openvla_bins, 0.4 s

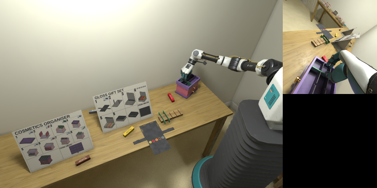R 384 -126 1600, -1 74 67, -73 45 -52, 15, tips 15 31 124, 24 62 125, 6 61 125, -10 41 59, -22 40 55. Base. Camera 1981, -2 -72 -69

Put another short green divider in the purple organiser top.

89 164 82 131 143 138 37 128 128 128 128 128 128 128 128 128 128 127 131 129 126 131 128 128 128
